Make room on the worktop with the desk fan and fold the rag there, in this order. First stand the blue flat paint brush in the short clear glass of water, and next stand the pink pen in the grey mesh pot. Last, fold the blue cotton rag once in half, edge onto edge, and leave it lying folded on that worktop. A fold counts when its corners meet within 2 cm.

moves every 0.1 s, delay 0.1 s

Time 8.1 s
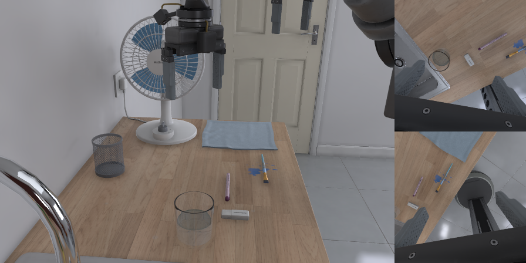C521 R556526509500600500577500563110e623445515 L493547436500600500577500563110e510460378

hold
R503500503
R507500507
R514500515
R521500524
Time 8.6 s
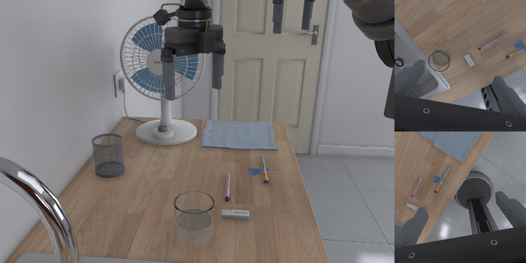C521 R558526510500600500577500563110e624444517 L493547436500600500577500563110e510460378

R527499531
R531499535
R531500534
R529500531
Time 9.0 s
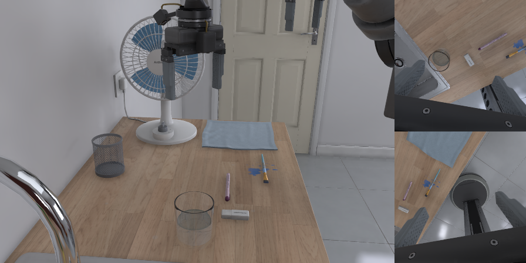C521 R569526523500600500577500563110e634441526 L493547436500600500577500563110e510460378

R523499525
R515499517
R508500509
R503500503
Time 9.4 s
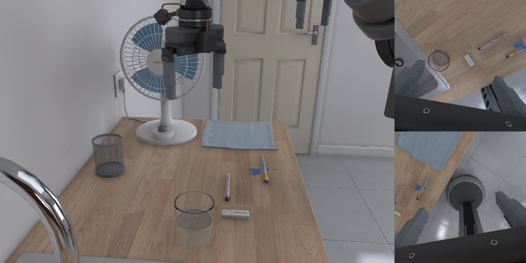C521 R578526533500600500577500563110e643439533 L493547436500600500577500563110e510460378

hold
hold
hold
hold
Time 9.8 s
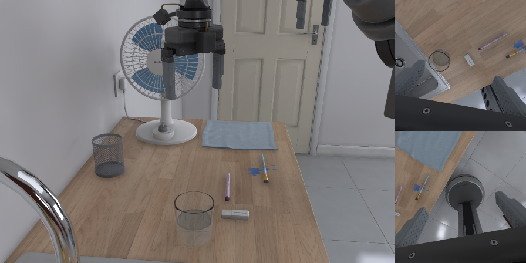C521 R578526533500600500577500563110e643439534 L493547436500600500577500563110e510460378

L501500499500499500500
L500501497501498499500
L499502494502497499500
L499503492503497498500e501507485
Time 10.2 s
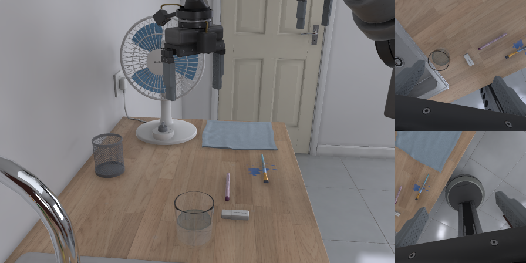C521 R578526533500600500577500563110e643439534 L493548435501600501576499565110e510461377

L499504491504496497500e502509483
L499505490505495496500e502512480
L501507489505494496500e502516477
L502509490506494495500e501520476
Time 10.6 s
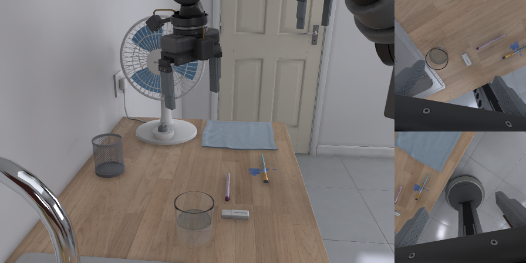C521 R578526533500600500577500563110e643439534 L492550431505600507572491569110e511465370

L503512491507494494500e501523475
L505515493508494493500e500528475
L507518496509494492500e499533476
L509519500509495491500e498536479
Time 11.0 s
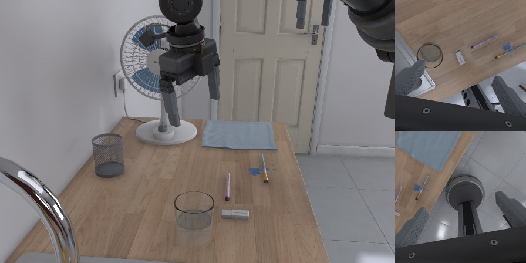C521 R578526533500600500577500563110e643439534 L494555428513597519564477574110e511475360

L512521505510496490500e497540483
L515522511510498489500e495543486
L518523518511499488500e493548492
L520522524511501488500e491549497
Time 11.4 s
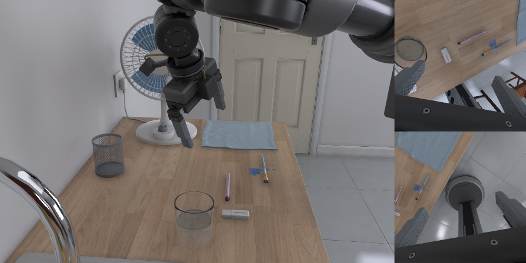C521 R578526533500600500577500563110e643439534 L499564430526590534555457572110e510492352

L523521530511503488500e489550505
L527518536510505488500e487548514
L530515541510508489500e486546521
L533512546510510489500e483542530
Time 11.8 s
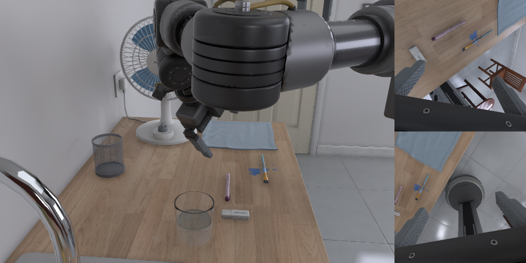C521 R578526533500600500577500563110e643439534 L510572444543578545549438561110e505512354

L536507549509512490500e482537538
L538503549507513492500e482530544
L541500549506515494500e482524551
L541496546505517496500e483515556
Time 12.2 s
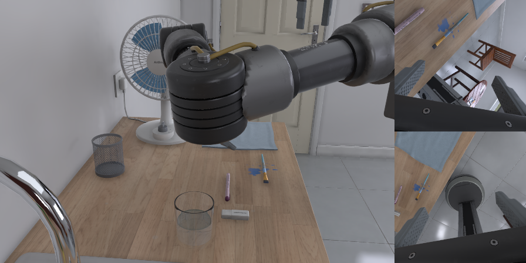C521 R578526533500600500577500563110e643439534 L525575464561566544549425544110e498529370

L543493543504519498500e484507561
L542492538503519500500e486497562
L541492534502519502500e489489564
L538492529500519505500e493479564
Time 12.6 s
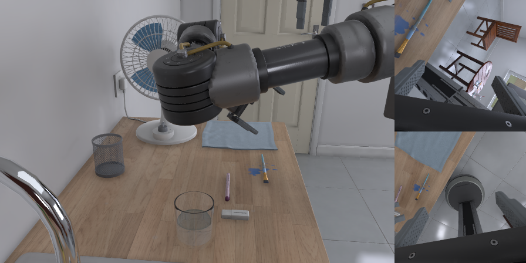C521 R578526533500600500577500563110e643439534 L543573481573562529557422525110e491532395

L534494523499518508500e497472561
L529495518498517510500e500467560
L524497514497516512500e506463556
L517499510496515514500e511458553
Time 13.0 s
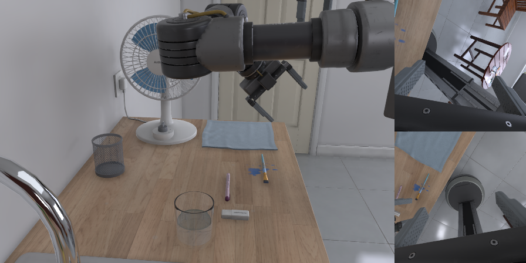C521 R578526533500600500577500563110e643439534 L556571491570571508571430510110e489521421

L510501508495513515500e513454548
L503501506495512517500e518451544
L498501504495510518500e520452538
L493499502496508518500e523454532
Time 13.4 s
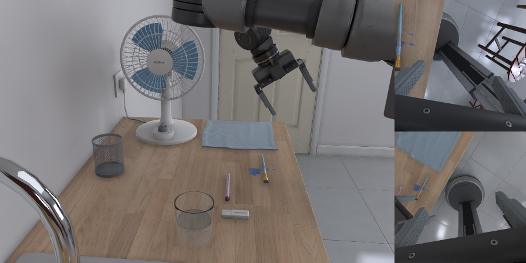C521 R578526533500600500577500563110e643439534 L559571494552585491586448499110e495502442

L488498502496507518500e525455528
L484497501496506517500e525460523
L482496501497504516500e525463518
L481494501498503516500e525465515
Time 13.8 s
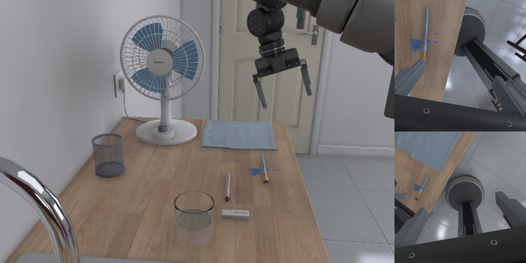C521 R578526533500600500577500563110e643439534 L554570494528594482595471493110e505484454

L481493501498502515500e524469513
L482492500498502513500e523473510
L484493500498501511500e520478508
L486493500499501509500e517482506
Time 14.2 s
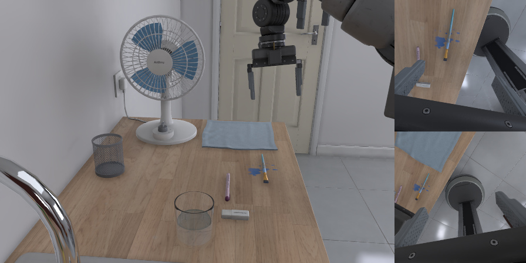C521 R578526533500600500577500563110e643439534 L546567495508597479599490491110e515471459

L489494500499501507500e513486504
L492495500499500505500e510491503
L496497500500500503500e505495502
L498499500
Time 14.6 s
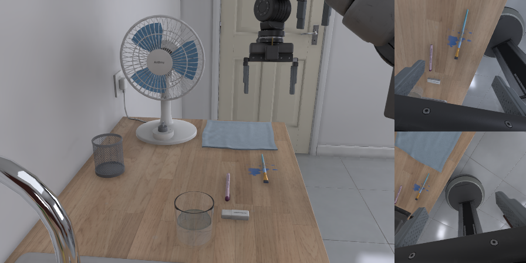C521 R578526533500600500577500563110e643439534 L542565495499597477600499490110e521465461

hold
hold
hold
L500506500500500500495
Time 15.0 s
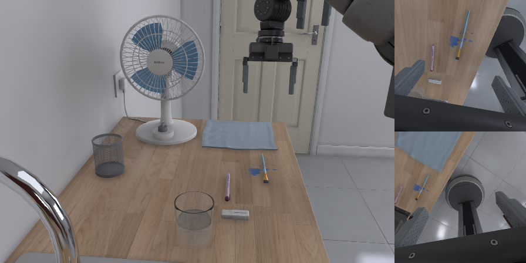C521 R578526533500600500577500563110e643439534 L542565495498597478599500490110e521465461

L501515500500500500480
L501528500
L500538500500500500475
L499544500
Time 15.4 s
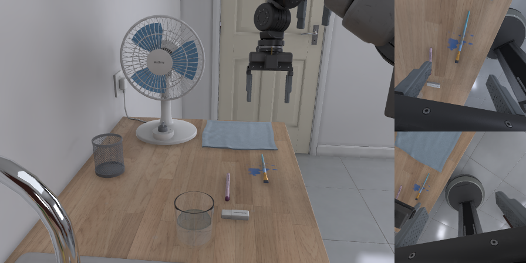C521 R578526533500600500577500563110e643439534 L542573495498597478599500490083e520469463

L500547500500500500482e491540514
L500547500e492542513
L500547500500500500484e493543512
L500545500e492545508
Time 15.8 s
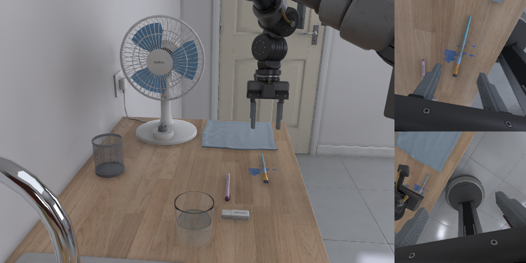C521 R578526533500600500577500563110e643439534 L542593495498597477599500490051e516485469

L501542500501500501494e494542506
L500532500
L500520500
L501509499500500500500
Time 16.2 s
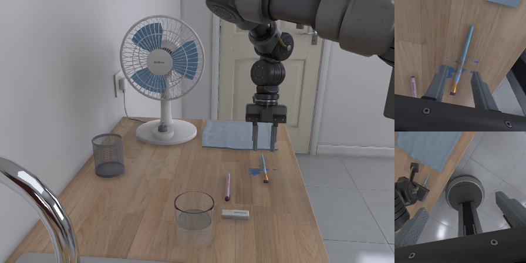C521 R578526533500600500577500563110e643439534 L542609495498597478600500490038e514502473

L501503499
L500500500
hold
L500501500500500500495
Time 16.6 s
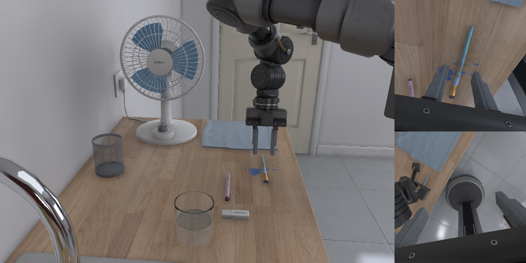C521 R578526533500600500577500563110e643439534 L542610495498597477600500490038e515504473

L500509500
L501517500500500500492
L501518500
L501515500
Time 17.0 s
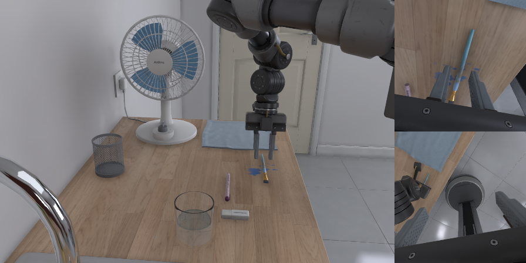C521 R578526533500600500577500563110e643439534 L542615495498597477600500490030e515507474

L500511500
L500508499
hold
L500504500500500500497
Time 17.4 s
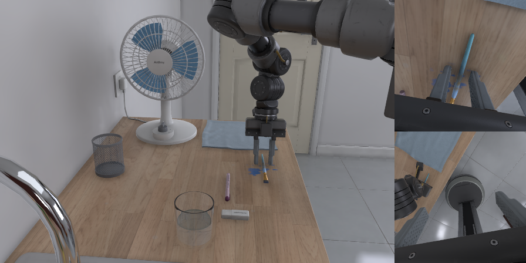C521 R578526533500600500577500563110e643439534 L542618495498597477599500490030e515510474

hold
hold
hold
hold
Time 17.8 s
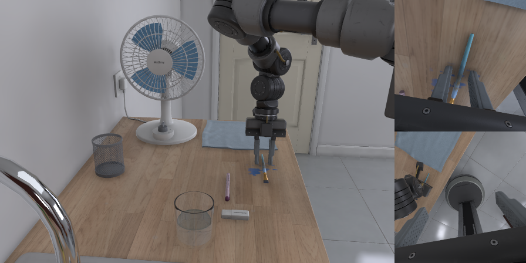C521 R578526533500600500577500563110e643439534 L542618495498597477599500490028e515510474

hold
L499502500
L499501500500500500472
L499500500
hold
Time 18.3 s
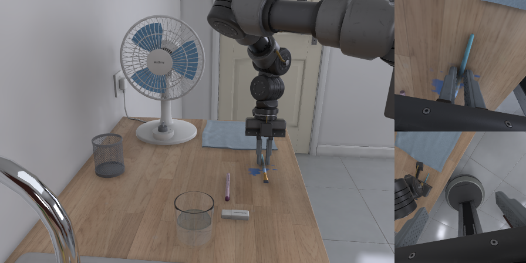C521 R578526533500600500577500563110e643439534 L542618495498597477599500490007e515510474

hold
hold
L500495499
L500489499
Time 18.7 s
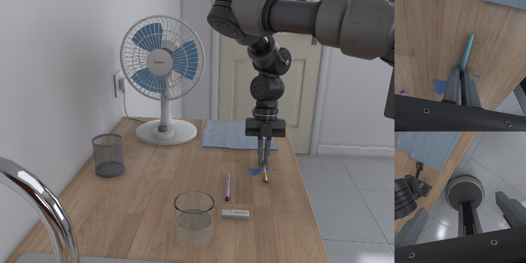C521 R578526533500600500577500563110e643439534 L542618495498597477599500490005e515510474

L500481500
L501476500e499479497
L500478500e499480497
L501485499e500487498
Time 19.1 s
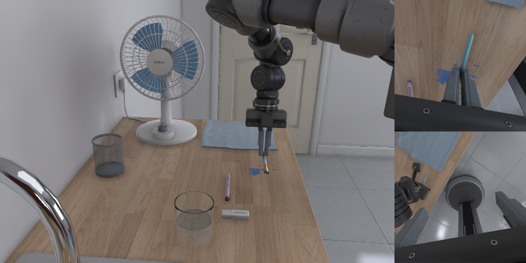C521 R578526533500600500577500563110e643439534 L542610495498597478599500490005e514505473

L500492500
hold
hold
hold
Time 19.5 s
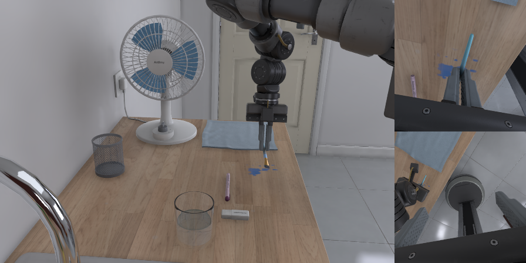C521 R578526533500600500577500563110e643439534 L542607495498597477599500490005e514501472

L499496497502500500500
L496492493504501499500
L491485486506501498500
L487479479509502498500
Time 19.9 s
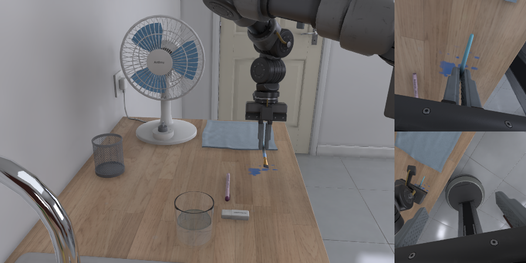C521 R578526533500600500577500563110e643439534 L541605493498598481599500489005e512500470

L483473474512502497500
L482469471513503496500
L481468469513503496500e472479427
L481469469514503497500e477483421
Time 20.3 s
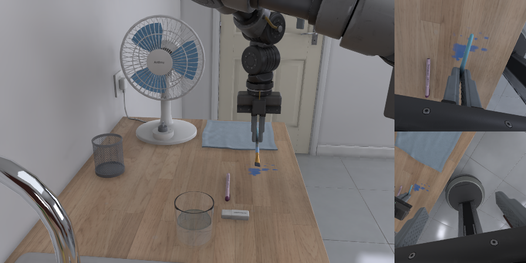C521 R578526533500600500577500563110e643439534 L534593482502600498599498485005e500492448

L481470469514503497500
L481470469514503496500
L479472468514503496500
L479476467515503497500
